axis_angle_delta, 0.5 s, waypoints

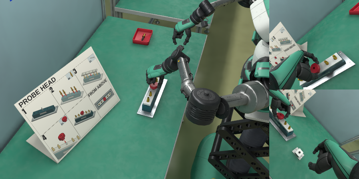R 466 -142 143, 0 1 -100, 94 34 0, 19, tips 15 23 124, 15 71 126, 6 43 74, -10 41 66, -21 39 59. L 499 144 88, 0 0 -100, -100 -7 0, 15, tips 7 -24 126, 30 -63 125, 6 -45 69, -10 -41 62, -22 -41 56. Base. Camera 203 1074 1036, 28 -64 -71, -92 -40 0

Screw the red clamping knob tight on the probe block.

right position: 0.1 0.2 0.0; rotation: -0.86 0.51 -0.02 0.1; gripper: 1.8; thumb: 0.0 0.0 0.0; index: 0.0 -0.1 0.0; middle: 0.0 0.0 0.0; ring: 0.0 0.0 0.0; little: 0.0 0.0 0.0
left position: 0.2 0.5 -0.1; rotation: 0.90 -0.20 -0.37 0.1; gripper: 2.6; thumb: 0.2 0.6 -0.2; index: -0.9 -1.2 0.0; middle: 0.0 0.0 0.0; ring: 0.0 0.0 0.0; little: 0.0 0.0 0.0
base: 0.0 0.0 0.0
